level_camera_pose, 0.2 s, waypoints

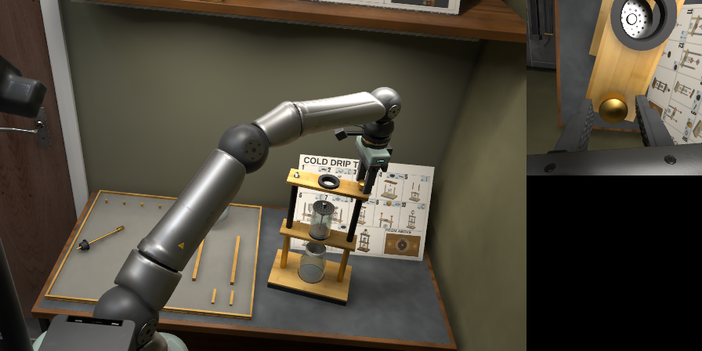R 317 748 1029, 0 100 0, -15 0 99, 42. Base. Camera 1910, 5 59 81, 100 -8 0
R579687507500600500485500599042 B500500500

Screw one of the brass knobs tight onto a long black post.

R579687507500600500486500599028
